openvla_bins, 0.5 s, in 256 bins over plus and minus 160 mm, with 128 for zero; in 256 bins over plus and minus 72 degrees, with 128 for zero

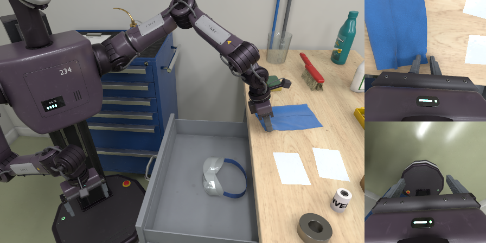R -318 277 864, 4 80 59, -80 38 -46, 110. L 310 14 904, 39 76 52, -11 59 -80, 24. Camera 737, -5 -80 -59

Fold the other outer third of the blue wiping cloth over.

128 128 128 128 128 128 255 128 132 131 128 128 128 0
